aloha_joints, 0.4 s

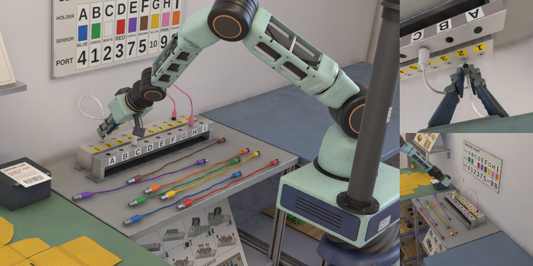R joints -49 53 -38 102 -20 -5 58, 694 157 105, 70 -8 -71, 8 100 -3, 13. Torso joints 353. Base. Camera -614 1305 855, 59 -70 -39, -74 -67 9
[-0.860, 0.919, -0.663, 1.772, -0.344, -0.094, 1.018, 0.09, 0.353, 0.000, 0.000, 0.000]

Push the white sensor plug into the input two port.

[-0.865, 0.953, -0.669, 1.769, -0.326, -0.116, 1.023, 0.00, 0.353, 0.000, 0.000, 0.000]
